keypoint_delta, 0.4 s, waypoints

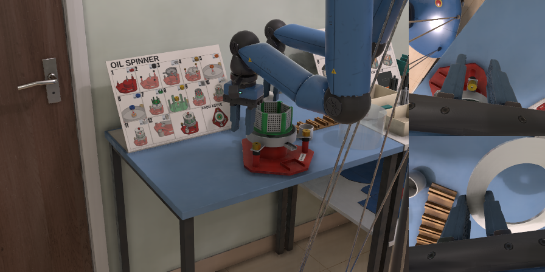R 225 627 1693, -3 100 -4, -90 -1 44, 23. L 98 566 1290, 0 100 0, -86 0 51, 32. Base. Camera 749, 0 42 91, 100 1 0

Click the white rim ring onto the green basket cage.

R498437438491499517529500470 L500500500 B500500500
